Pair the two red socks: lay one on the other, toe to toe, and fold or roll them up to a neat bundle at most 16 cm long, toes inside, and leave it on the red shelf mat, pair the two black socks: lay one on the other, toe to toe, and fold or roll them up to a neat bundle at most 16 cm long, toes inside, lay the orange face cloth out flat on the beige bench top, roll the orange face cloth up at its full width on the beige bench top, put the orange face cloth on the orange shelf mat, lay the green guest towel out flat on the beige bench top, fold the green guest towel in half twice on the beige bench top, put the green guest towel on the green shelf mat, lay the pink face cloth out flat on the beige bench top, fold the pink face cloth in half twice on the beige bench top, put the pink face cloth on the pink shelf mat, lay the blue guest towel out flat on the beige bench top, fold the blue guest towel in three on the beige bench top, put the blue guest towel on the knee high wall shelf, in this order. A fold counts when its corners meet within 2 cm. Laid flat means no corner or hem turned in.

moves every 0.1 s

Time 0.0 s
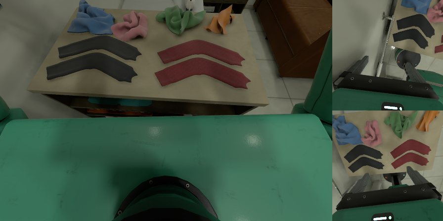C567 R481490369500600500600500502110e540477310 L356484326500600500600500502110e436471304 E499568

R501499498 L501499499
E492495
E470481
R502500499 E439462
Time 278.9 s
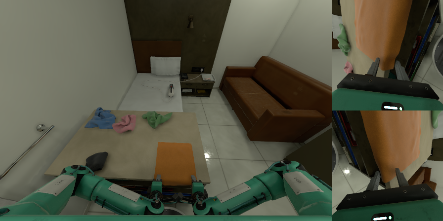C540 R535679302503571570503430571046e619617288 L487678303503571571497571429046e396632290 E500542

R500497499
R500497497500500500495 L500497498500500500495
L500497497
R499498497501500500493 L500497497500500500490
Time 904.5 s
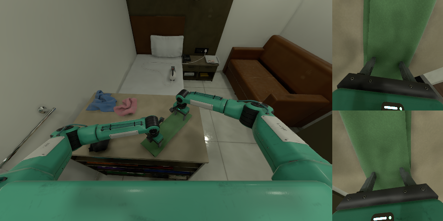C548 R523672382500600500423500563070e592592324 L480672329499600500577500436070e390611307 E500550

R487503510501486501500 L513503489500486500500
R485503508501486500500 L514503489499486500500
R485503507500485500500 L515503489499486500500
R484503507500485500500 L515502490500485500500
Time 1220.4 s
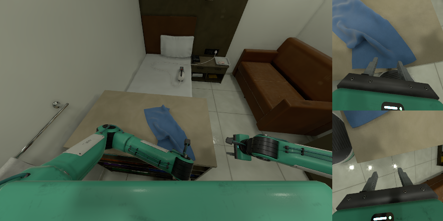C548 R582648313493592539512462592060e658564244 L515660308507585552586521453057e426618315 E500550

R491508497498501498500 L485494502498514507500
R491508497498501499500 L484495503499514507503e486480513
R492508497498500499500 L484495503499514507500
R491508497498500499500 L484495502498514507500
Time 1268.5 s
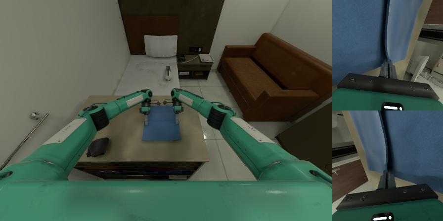C548 R517670365500571429501571571003e559599326 L461670362500571429500429429003e417599325 E500550

L500499498500500500500
hold
hold
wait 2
R501498497
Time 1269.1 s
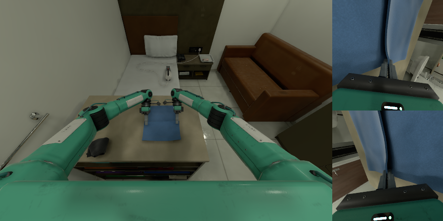C548 R517670365500571430501570571003e559599326 L461670362500571429500429429003e417599325 E500550

hold
R501499498
hold
hold
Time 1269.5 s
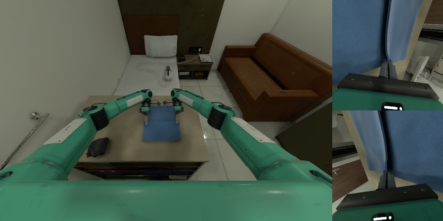C548 R517670365500571429501571571003e560599326 L461670362500571429500429429003e417599325 E500550

hold
R501498497500500500515 L500498498500500500515
R501497496500500500508 L500498498500500500508
L500497497
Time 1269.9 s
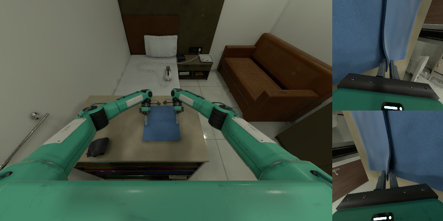C548 R518670365500571429501571571011e561599326 L461669362500571430500430429012e416599325 E500550

R500498497500500501505 L501497497500500500505
R500497496 L500497497
R500497497 L500497498500500500503
R500498501502500500500 L500498501502500500500
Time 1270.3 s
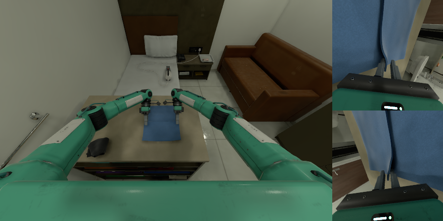C548 R517669364500571430500570571016e562600326 L461669362500571430500430429018e415599325 E500550

R500498505504500500500 L500498505504500500500
R501498507505500500500 L500499507504500500500
R501498507505500500503 L500499507505500500500
R501499507506500500500 L500499507506500500500
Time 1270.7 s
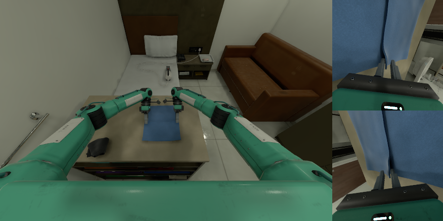C548 R517669368500576435500565576019e563598326 L461669365500576435500435424018e415598325 E500550

R500499507507500500500 L500498507508500500503
R500498507508500500500 L501499507508500500500
R500498506508500500500 L500499507508500500500
R501499504505500500500 L500499504
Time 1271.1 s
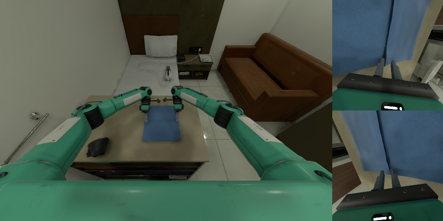C548 R517669371500583444500556583019e567597327 L461669369500583444500444417021e412596325 E500550

R500499501502500500504
R500499499 L501499499
R500499498500500500497
hold
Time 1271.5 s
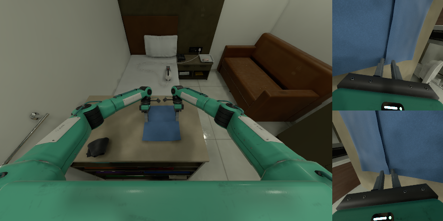C548 R517669371500583444500556583020e567597327 L461669369500583444500444417021e411596325 E500550

hold
hold
R500493507505500500505 L499493507505500500505e499492503
R499486515510500500510 L499487516510500500510
R499483519512500500500e506485506 L499484519512500500500
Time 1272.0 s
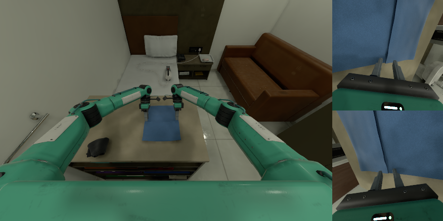C548 R517666375500587450500550587030e569595327 L461666372500587450499450413031e410593326 E500550

R499485519512500500505 L498486519512500500504
R499487525514500500500 L498487526514500500500
R498490531515500500504 L499489532516500500505
R499490534516500500500 L500490536516500500500
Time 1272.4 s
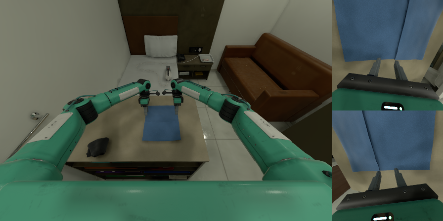C548 R516661386501595468500532595039e571590330 L461661384500595469499469405040e407589327 E500550

R499490534516500500505 L500490536516500500505
R499490534517500501500 L500490536517500500500e504489505
R499490532516500501500 L499490534516500500500
R500494519510500500500 L499493520510500500500
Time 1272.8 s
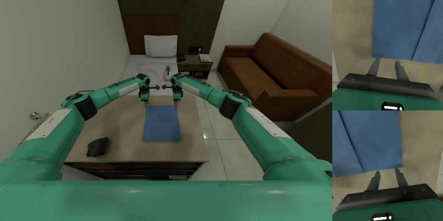C548 R516657401500600492500508600044e571586331 L460657400500600492499492400045e408584329 E500550

L500497506
R500499499
hold
hold
hold
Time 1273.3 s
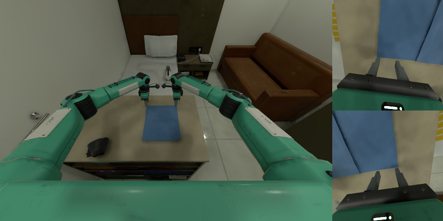C548 R516657403500600495500505600044e570586331 L460656402500600495499495400045e408584329 E500550

R501509503500500500503 L499509503500500500503
R501520508499500500496 L499520508499500500496
R500525510 L499525510
R500523509499500500500 L498523510499499500500
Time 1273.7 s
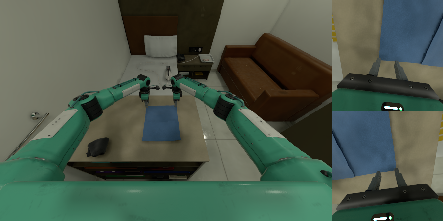C548 R516664406500600493500507600040e563588331 L460664405500600493499493400041e414587329 E500550

R500517504 L498517505
R500510500 L500511501
R501508498 L500508499
R502507498 L500508499
